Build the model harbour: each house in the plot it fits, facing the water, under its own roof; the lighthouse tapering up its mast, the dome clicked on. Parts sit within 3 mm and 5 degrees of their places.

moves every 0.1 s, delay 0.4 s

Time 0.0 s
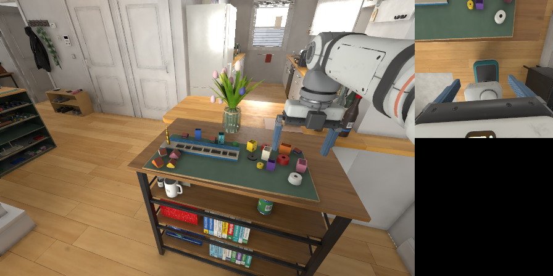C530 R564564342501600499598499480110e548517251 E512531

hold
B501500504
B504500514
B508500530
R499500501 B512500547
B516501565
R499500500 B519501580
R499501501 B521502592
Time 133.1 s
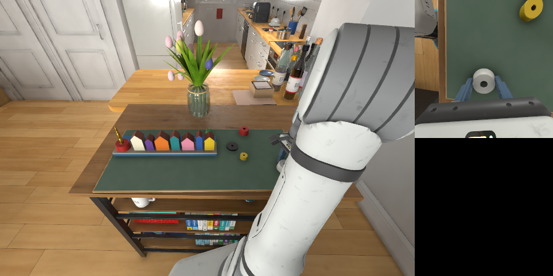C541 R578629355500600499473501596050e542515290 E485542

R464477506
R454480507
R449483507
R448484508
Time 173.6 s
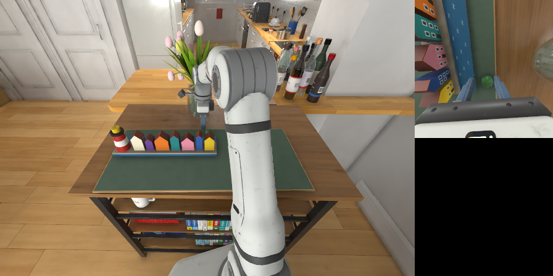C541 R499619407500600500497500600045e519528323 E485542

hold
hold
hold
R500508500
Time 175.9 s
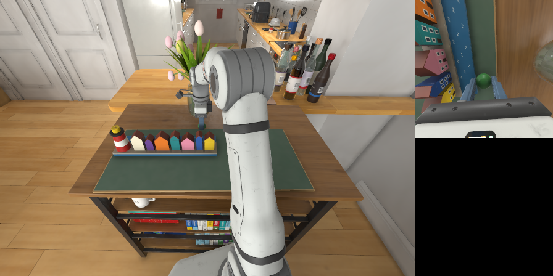C541 R495619405501600500499500600034e518528323 E485542

R449482483
R449482483
R450483483
R449484483
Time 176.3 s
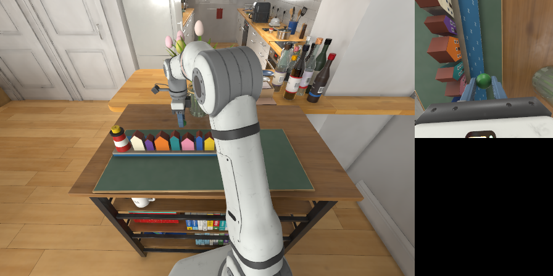C541 R474610398501600500499500600034e511526318 E485542

R449485483
R449486483
R449487483
R449488484
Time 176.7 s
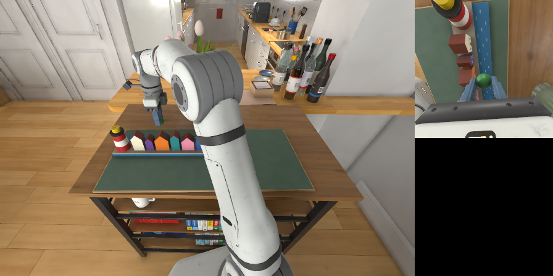C541 R452602391501600500499500600034e504527315 E485542

R454492485
R461496487
R475501491
R487505496
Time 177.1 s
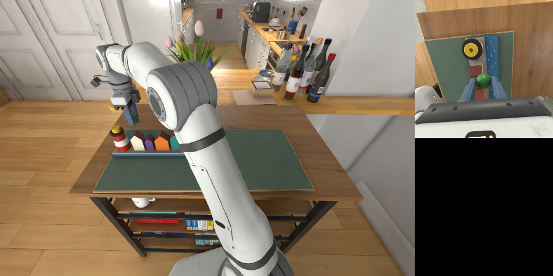C541 R430597384501600500499500600034e493531315 E485542

R496504499
hold
hold
hold
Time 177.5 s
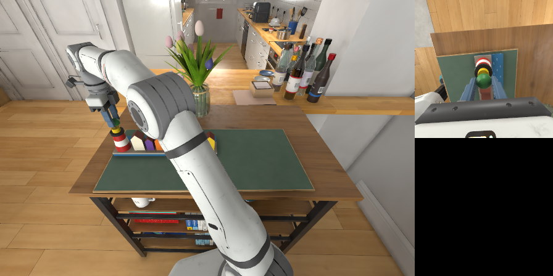C541 R417595379501600500499500600034e484537316 E485542

R500500500
R500501500
R499503500
R499504500
R499504500
R500504499
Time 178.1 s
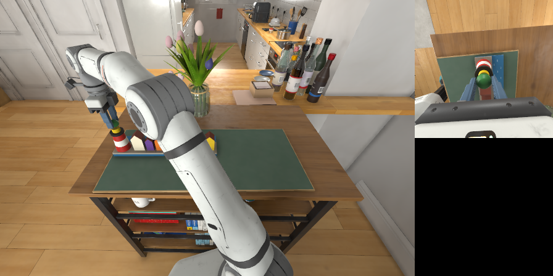C541 R416596379501600500499500600034e483537316 E485542

R500504500
R500505500
R500505500
hold
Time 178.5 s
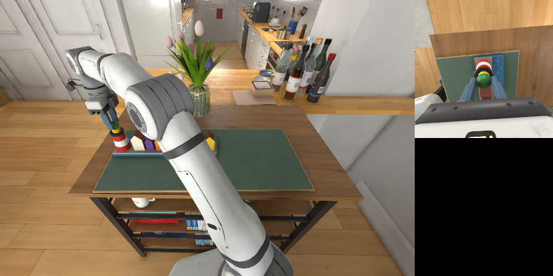C541 R415598379501600500499500600034e483537316 E485542

hold
R500500500
hold
hold
hold
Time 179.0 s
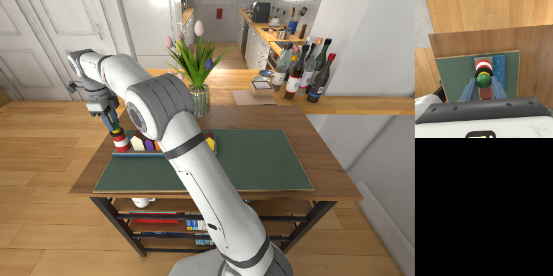C541 R415600379501600500499500600034e483537316 E485542

R500500500500500500515
R500500500500500500512
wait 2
R500497500501500500500
R500491500
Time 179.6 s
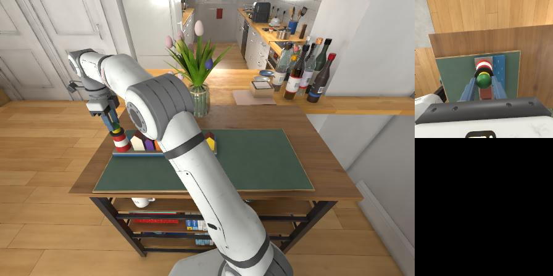C541 R415599379501600499499501600038e483538316 E485542

R501484499
R503475496
R509470490500500500534
R519471480
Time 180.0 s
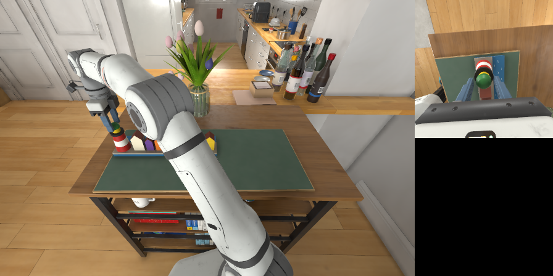C541 R415599379501600500499500600046e483537316 E485542

R528475471
R533479466
R534485465
R532493467
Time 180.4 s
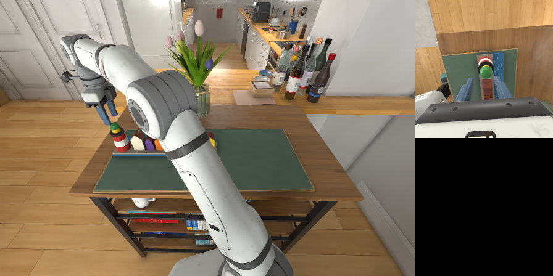C541 R418588376501600501499499600052e485535314 E485542

R526499473
R516505483
R508507492
R502505498
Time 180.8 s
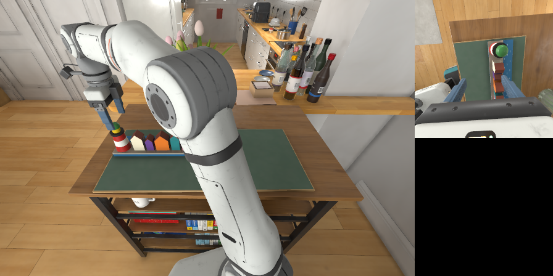C541 R432581362500600501499499600080e499523301 E485542

R501501499
hold
R500500500
hold
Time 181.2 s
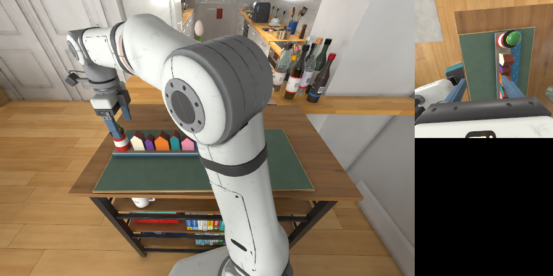C541 R438583356500600501499499600080e507518293 E485542

hold
hold
hold
hold
